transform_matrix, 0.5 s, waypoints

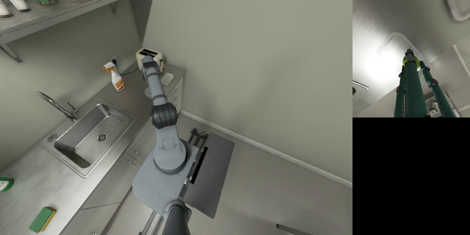R 515 -482 56, -1 0 -100, 0 -100 0, 48. Base. Camera -27 107 847, 25 -47 -84, -88 -47 0
matrix: 1.000 -0.002 -0.008 0.515 -0.002 -1.000 0.001 -0.482 -0.008 -0.001 -1.000 0.056; gripper: 0.048
base: 0.000 0.000 0.000

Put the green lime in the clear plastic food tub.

matrix: 1.000 -0.003 -0.003 0.514 -0.003 -1.000 -0.003 -0.483 -0.003 0.003 -1.000 0.031; gripper: 0.039
